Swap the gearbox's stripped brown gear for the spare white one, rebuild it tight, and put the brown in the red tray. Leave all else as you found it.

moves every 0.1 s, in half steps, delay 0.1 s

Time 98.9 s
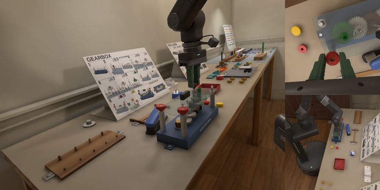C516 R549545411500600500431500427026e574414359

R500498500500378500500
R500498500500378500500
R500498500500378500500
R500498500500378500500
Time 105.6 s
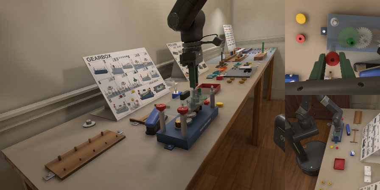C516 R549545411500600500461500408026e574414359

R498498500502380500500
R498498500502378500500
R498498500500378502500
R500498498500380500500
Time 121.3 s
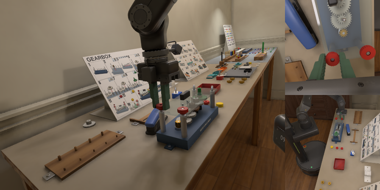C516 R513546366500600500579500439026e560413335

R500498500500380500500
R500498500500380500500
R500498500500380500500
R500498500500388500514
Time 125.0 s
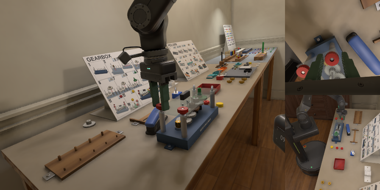C516 R513545366500600500461500592036e560413335

R500500500500536500500
hold
hold
hold
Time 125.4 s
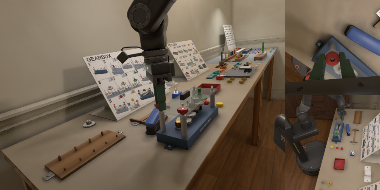C516 R513545366500600500486500599026e560413335

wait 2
R500500502502450502500
R500498502502402502500
R500498502500380500500
R500498502500378500500
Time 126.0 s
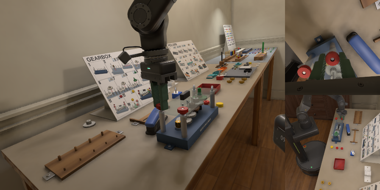C516 R513545366500600500444500583026e560413335

R500498502500378500500
R500498502500378500500
R500498502500378500500
R500498502500378500500
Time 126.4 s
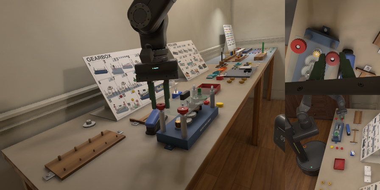C516 R513545366500600500400500509026e560413335

R500498502500376500500
R500498502500376500500
R500498502500378500500
R500498502500378500500
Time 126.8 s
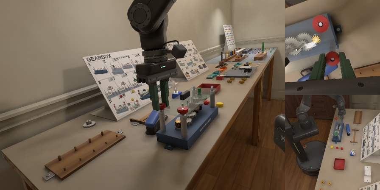C516 R513545366500600500431500428026e560413335

R500498502500378502500
R500498502500378502500
R500498502500376500500
R500498502500376500500
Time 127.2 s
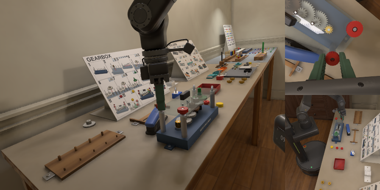C516 R513545366500600500512500401026e560413335

R500498502500378500500
R500498500500378500500
R500498500500378500500
R500498500500378500500
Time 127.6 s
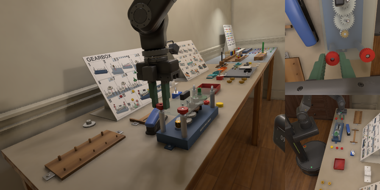C516 R513545366500600500585500447026e560413335

R500498502500378500500
R500498502500378500500
R500498502500380500500
R500498500500388500515
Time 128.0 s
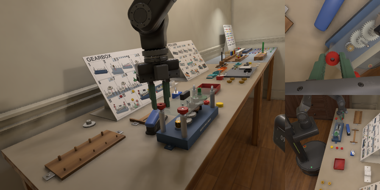C516 R513545366500600500594500534026e560413335

R500498500500424500510
R500498500500462500500
hold
hold
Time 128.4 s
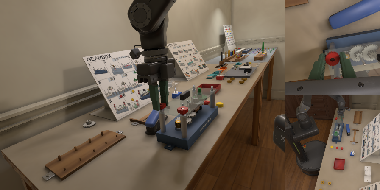C516 R512545366500600500568500573037e560413335

R502500500500500500500
hold
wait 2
R502498500500550500500
R502498500500600500500
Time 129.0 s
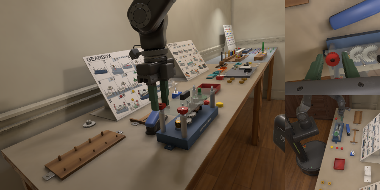C516 R512545366500600500568500573036e560413335

R502498500500618500500
R502500498500618500500
R502500498500620500500
R502500500500620500500
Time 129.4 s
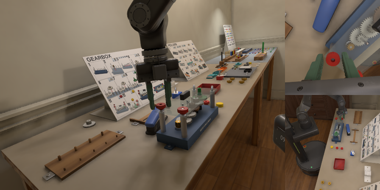C516 R512545366500600500600500503036e560413335

R502498500500620500500
R502498500500620500500
R502498498500620500500
R502498498500620500500
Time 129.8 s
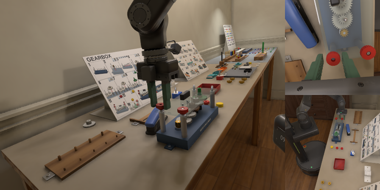C516 R512545366500600500565500424036e560413335

R502498500500620500500
R502500500500620500500
R502500500500620500500
R502500498500620500500
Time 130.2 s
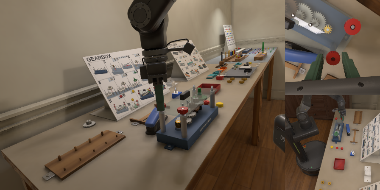C516 R513545366500600500482500402036e560413335

R502498498500620500500
R502498500500620500500
R500498500500620500500
R502500500500620500500
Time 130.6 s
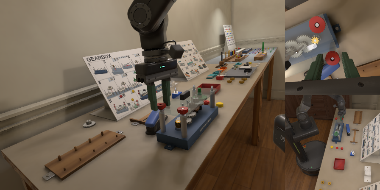C516 R513545366500600500412500453036e560413335

R502500498500618500500
R502498500500618500500
R502498500500620502500
R502498500500620502500
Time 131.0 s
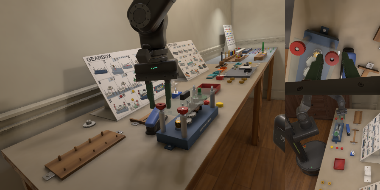C516 R512545366500600500407500538036e560413335

R502498498500620500500
R500498498500614500480
R502500500500576500500
R502500500500536500500
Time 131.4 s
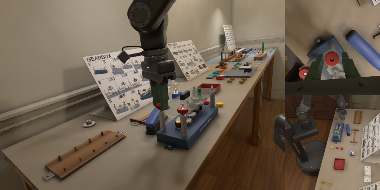C516 R512545366500600500470500595036e560413335

hold
hold
R500498502502500500500
hold
hold
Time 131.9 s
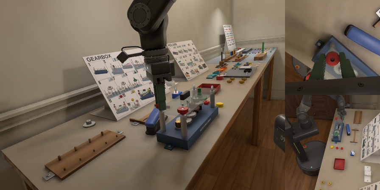C516 R513545366500600500486500599026e560413335

hold
R500498502502450502500
R500498502502400502500
R500498502500380500500
R500498502500378500500
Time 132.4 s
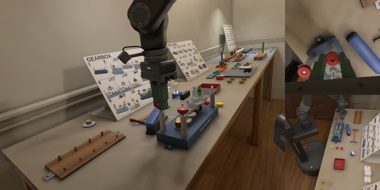C516 R513545366500600500444500583026e560413335

R500498502500378502500
R500498502500378502500
R500498502500378502500
R500498502500376500500
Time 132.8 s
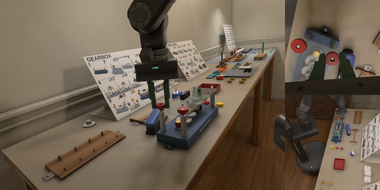C516 R513545366500600500400500509026e560413335

R500498502500376502500
R500498502500378502500
R500498502500378500500
R500498502500378500500
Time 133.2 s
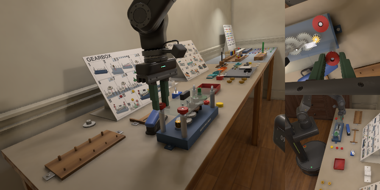C516 R513545366500600500431500428026e560413335

R500498502500378502500
R500498502500378502500
R500498502500378500500
R500498502500378500500
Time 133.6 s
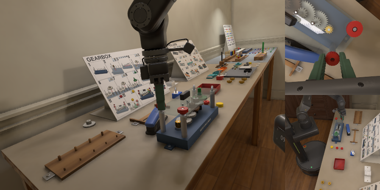C516 R513545366500600500512500401026e560413335

R500498502500378500500
R500498502500378500500
R500498500500376500500
R500498500500376500500
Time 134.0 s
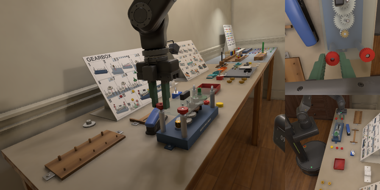C516 R513545366500600500585500447026e560413335

R500498502500378500500
R500498502500380500500
R500498502500380500500
R500498502500386500515
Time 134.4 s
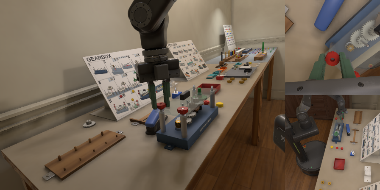C516 R513545366500600500594500534026e560413335

R500498500500422500509
R500498500500464500500
R502498500500488500500
hold
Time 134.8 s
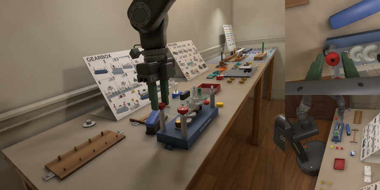C516 R512545366500600500568500573035e560413335

hold
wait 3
R502500500500550500500
R502500500500600500500
R502498500500618500500
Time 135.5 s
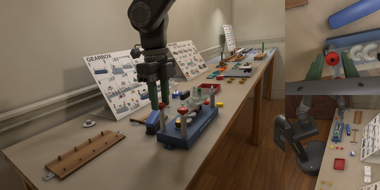C516 R513545366500600500577500563035e560413335

R502498500500618500500
R502498500500620500500
R500500498500620500500
R500498498500620500500
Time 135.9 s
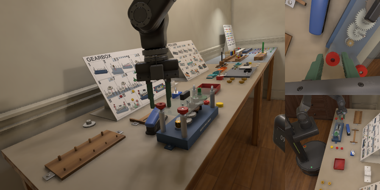C516 R513545366500600500598500481035e560413335

R502498500500620500500
R502498500500620500500
R502500500500620500500
R502500498500620500500
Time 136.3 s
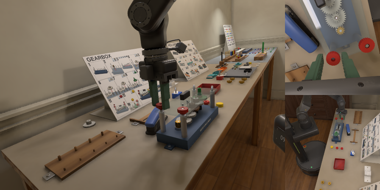C516 R512545366500600500547500411035e560413335

R502500498500620500500
R502498500500620500500
R502498500500620500500
R502498500500620500500
